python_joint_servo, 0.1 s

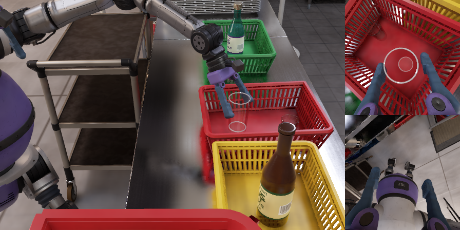R joints 118 1 -73 79 -64 110 -93, 374 49 322, 0 0 -100, 0 -100 0, 100. L joints -60 128 35 62 120 -40 2, 663 562 87, 55 5 -84, 9 -100 0, 82. Torso joints 204. Camera 1202 -174 699, -61 54 -58, 69 73 -4
right.servo_j([2.060, 0.016, -1.278, 1.374, -1.118, 1.928, -1.628])
right.gripper.move(0.100)
left.servo_j([-1.044, 2.231, 0.605, 1.081, 2.100, -0.703, 0.031])
left.gripper.move(0.082)
torso.move(0.204)

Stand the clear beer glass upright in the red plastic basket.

right.servo_j([2.060, 0.017, -1.277, 1.375, -1.118, 1.928, -1.627])
left.servo_j([-0.935, 2.197, 0.568, 1.158, 2.055, -0.746, 0.071])
left.gripper.move(0.100)
